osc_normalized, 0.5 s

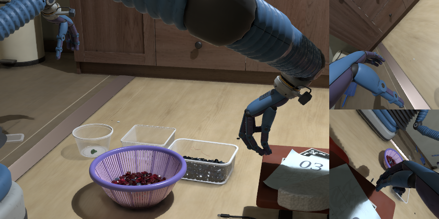R 407 -777 220, 0 -6 -100, -6 100 -6, 4, tips 15 33 144, 22 47 143, 6 57 142, -9 32 71. L 875 -29 313, 0 0 -100, -100 0 0, 116, tips 15 27 139, 23 -111 142, 6 -111 142, -11 -112 137. Camera -838 -897 781, 90 27 -35, 28 -96 -2

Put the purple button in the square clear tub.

[0.001, 0.004, 0.084, 0.000, 0.000, 0.000, 0.99, 0.000, 0.000, 0.000, 0.000, 0.000, 0.000, 0.000, 0.000, 0.000, 0.000, 0.000, 0.000, 0.000, 0.000, 0.000, 0.000, 0.000, 0.000, -1.00, 0.000, 0.000, 0.000, 0.000, 0.000, 0.000, 0.000, 0.000, 0.000, 0.000, 0.000, 0.000]
